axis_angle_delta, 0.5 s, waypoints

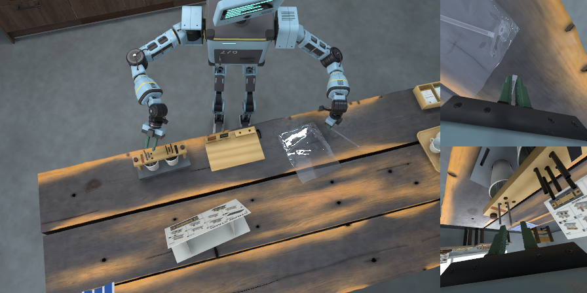R 639 -457 1004, 65 -26 -71, 36 93 -1, 29. L 411 552 814, 8 2 -100, -75 66 -5, 9. Base. Camera 1390 -88 2741, -40 0 -92, -1 100 0

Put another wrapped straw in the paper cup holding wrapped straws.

right position: -5.7 17.6 5.7; rotation: 0.02 0.02 1.00 27.1; gripper: 3.2
left position: 2.2 -12.0 3.9; rotation: 0.20 -0.83 -0.53 33.4; gripper: 0.6
